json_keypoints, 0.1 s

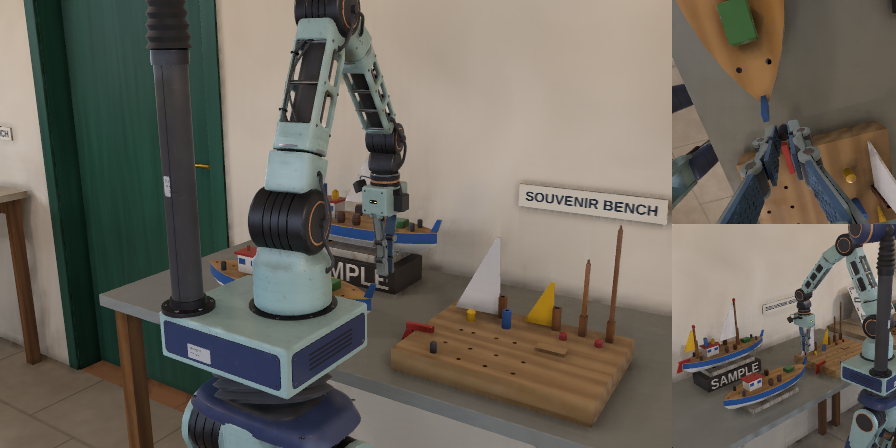R 423 54 126, 0 -1 -100, 100 0 0, 12. Base. Camera -812 -680 609, 79 55 -26, 57 -82 -1
{"arm": {"points": [422.7, 55.2, 245.6, 406.6, 54.3, 125.6, 439.0, 54.1, 125.6]}, "base": [0.0, 0.0, 0.000]}

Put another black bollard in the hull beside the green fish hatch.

{"arm": {"points": [426.4, 104.5, 249.1, 413.1, 104.3, 129.1, 439.6, 104.2, 129.1]}, "base": [-0.1, 0.1, 0.000]}
